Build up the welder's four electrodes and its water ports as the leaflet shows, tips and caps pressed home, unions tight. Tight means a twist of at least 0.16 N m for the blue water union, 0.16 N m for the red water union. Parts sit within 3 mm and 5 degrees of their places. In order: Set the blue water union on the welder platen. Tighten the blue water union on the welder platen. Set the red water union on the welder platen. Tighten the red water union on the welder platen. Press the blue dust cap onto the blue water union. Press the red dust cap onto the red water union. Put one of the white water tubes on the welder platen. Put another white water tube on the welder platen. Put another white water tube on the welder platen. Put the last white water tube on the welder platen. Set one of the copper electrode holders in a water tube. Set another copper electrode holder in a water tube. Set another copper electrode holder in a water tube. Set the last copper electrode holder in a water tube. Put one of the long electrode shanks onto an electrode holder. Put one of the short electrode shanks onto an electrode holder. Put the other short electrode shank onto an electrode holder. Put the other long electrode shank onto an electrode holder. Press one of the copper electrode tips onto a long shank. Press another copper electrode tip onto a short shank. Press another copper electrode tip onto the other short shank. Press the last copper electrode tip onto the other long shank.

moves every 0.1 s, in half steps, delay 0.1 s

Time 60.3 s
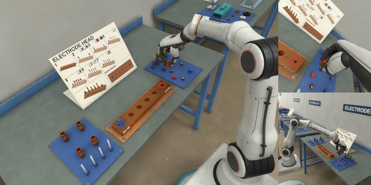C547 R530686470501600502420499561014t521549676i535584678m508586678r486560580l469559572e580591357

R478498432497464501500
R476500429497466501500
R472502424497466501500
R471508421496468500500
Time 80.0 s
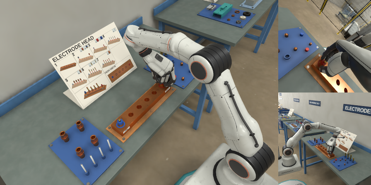C547 R521694445499600500595501469029t521541676i533591678m509592678r486559585l469556578e551607374

R500496496502392497500i500501500r500499507l500500502
R500496496503394499500r500500503
R502494497503396499500r500500503l500500502
R502494497503398499500t501500500l501500502
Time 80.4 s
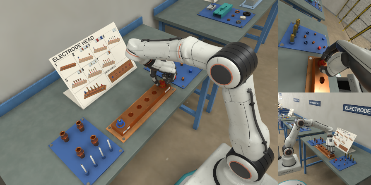C547 R521694445500600499589501547029t521541676i533592678m509592678r486558592l469556581e559595357

R500496496503400502500l501500502
R502496497503408502500l501500502
R504496498503414502500l500500502
R502496497503418502500l500499502
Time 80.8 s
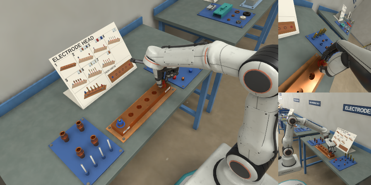C547 R521694445501600499534501594029t521541676i533592678m509592678r486557594l470556583e574588342

R502496497502432504500
R504496498502450504500
R504496500502462504500
R503496499501466503500
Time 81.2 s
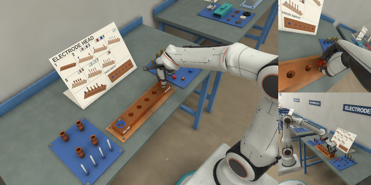C547 R521694444501600499488501599029t521541676i533592678m509592678r486557594l469555585e582587334

R503496499502466501500
R503498499502466501500
R503498499501466503500
R503498502501466503500
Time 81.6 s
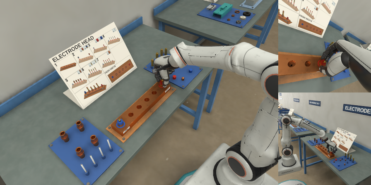C547 R521694444501600500462501593029t521541676i533592678m509592678r486557594l469555585e583586333

R503498502499468502500
R502500501499468502500
R503500499499468502500
R502498501501468503500
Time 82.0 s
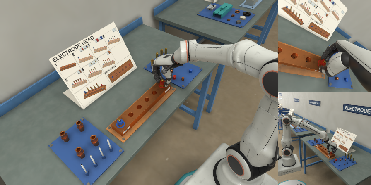C547 R522694444501600500440501580029t521541676i533592678m509592678r486557594l470555585e583587335

R500498500501464503500
R503500499500456500500
R502498501500452500500
R502498501499450502500
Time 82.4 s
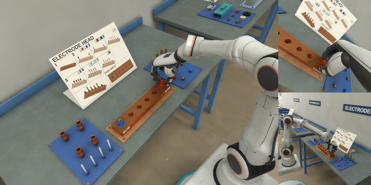C547 R522694444501600501419500559029t521541676i533592678m509592678r486557594l469555585e582587339

R502500501499446502500
R502500501497434501500
R502500501497422501500
R503502502497412501500
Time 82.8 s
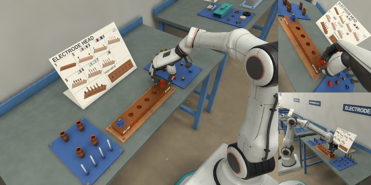C547 R522694445500600501401500516029t521541676i533592678m509592678r486557594l470555585e580589349

R502502501497400498500
R501502503497398498500
R502502501497400498500
R500500500495426497500
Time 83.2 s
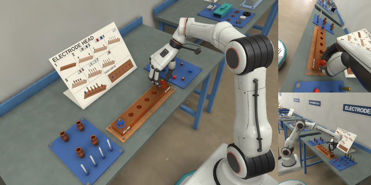C547 R522694445499600502416500445029t521541676i533592678m509592678r486557594l469555585e575597369

R500500500495466497500
hold
hold
hold
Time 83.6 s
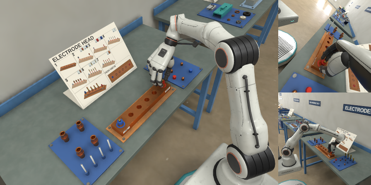C547 R522694445499600500432500426029t521541676i533592678m509592678r486557594l470555585e571603378

hold
Rt500504500i500496500m500496500
R500498496500502500500
R500500496500504500500t500504500i500495500m500496500
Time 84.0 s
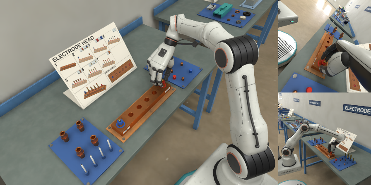C547 R522694445500600500432500427026t522543676i533590678m509590678r486557594l470555585e570603378

R501498498500504500500t500504500i500495500m500495500
R503498499500504500500t499500500
Rt501510497i499496498m500496498r500500498l501500498
R503500499501502498500t502520493i498491496m499492495r500500496l501501496
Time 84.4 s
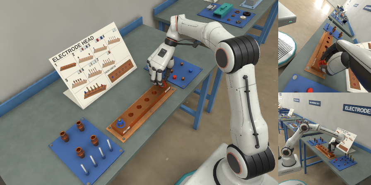C547 R522694445500600500430499429020t521545677i534586678m509586678r486557594l470555585e571603378

R503500499500510500500t503531488i498486494m499487493r500500496
R502496497500544500500t503529489m499486494r500500496l501501496
R500496496502580501500t503529489i498485495m500485494r500500496l501501497
R500496496502600501500r500500496l501501497
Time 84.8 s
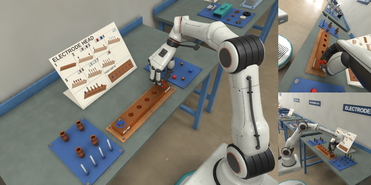C547 R522695445501600499416500446015t521549675i534585677m508586677r486557589l470556580e572601375

R500496496502604501500t504530489r500501496l500501497
R500496496503598502500r500501496l500501497
R500496496505588503500
R499496497503578502500r499501496l500501497
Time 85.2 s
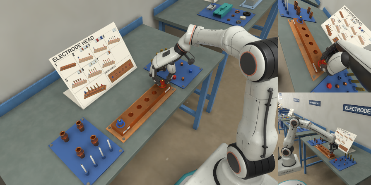C547 R522695445501600498402501518015t521549676i534585677m509586677r486558584l470558576e579591355

R499494497503562502500
R499494497504550500500
R499496497503546499500r500502498l500501498
R498496499503546499500
